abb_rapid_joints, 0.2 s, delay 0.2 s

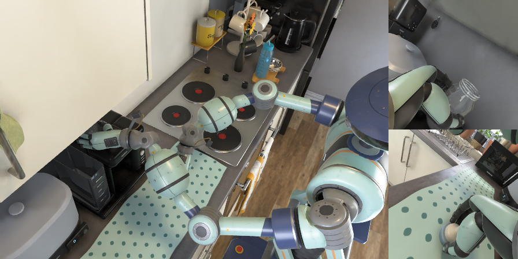R joints 90 -1 -114 59 -42 46 117, 553 136 935, 0 0 -100, -18 98 0, 43, tips 15 18 124, 21 75 125, 4 78 125, -13 70 122. L joints 60 20 -28 73 -10 -57 124, 841 285 1219, 92 -30 -24, -31 -95 -1, 52, tips 14 -14 124, 21 -80 125, 4 -80 125, -13 -80 121. Torso joints 463. Camera 218 770 1985, 30 -63 -72, -86 -50 7
T_ROB_R: MoveAbsJ [90.1,-0.5,-114.2,58.7,-42.4,46.1,117.3], vmax, fine, tool0;
T_ROB_R: g_MoveTo 43.5;
T_ROB_R: Set_thumb [14.9,17.7,124.2];
T_ROB_R: Set_index [21.2,74.6,125.4];
T_ROB_R: Set_middle [4.4,77.8,125.3];
T_ROB_R: Set_ring [-12.7,70.2,121.8];
T_ROB_L: MoveAbsJ [60.4,20.0,-28.2,72.6,-10.4,-57.3,123.9], vmax, fine, tool0;
T_ROB_L: g_MoveTo 51.5;
T_ROB_L: Set_thumb [14.5,-13.6,124.3];
T_ROB_L: Set_index [20.8,-80.2,125.5];
T_ROB_L: Set_middle [4.0,-80.0,125.5];
T_ROB_L: Set_ring [-12.6,-79.5,121.4];
Set_torso [463.4];

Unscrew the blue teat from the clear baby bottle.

T_ROB_R: MoveAbsJ [90.0,-0.6,-114.2,58.5,-42.4,46.2,117.3], vmax, fine, tool0;
T_ROB_R: g_MoveTo 31.1;
T_ROB_R: Set_thumb [14.9,16.6,124.2];
T_ROB_R: Set_index [21.2,75.7,125.4];
T_ROB_R: Set_middle [4.3,78.9,125.4];
T_ROB_R: Set_ring [-12.7,71.2,121.8];
T_ROB_L: MoveAbsJ [60.4,20.0,-28.2,72.6,-10.3,-57.3,123.9], vmax, fine, tool0;
T_ROB_L: g_MoveTo 39.1;
T_ROB_L: Set_thumb [14.6,-12.5,124.3];
T_ROB_L: Set_index [20.8,-81.2,125.5];
T_ROB_L: Set_middle [3.9,-81.0,125.5];
T_ROB_L: Set_ring [-12.6,-80.5,121.5];
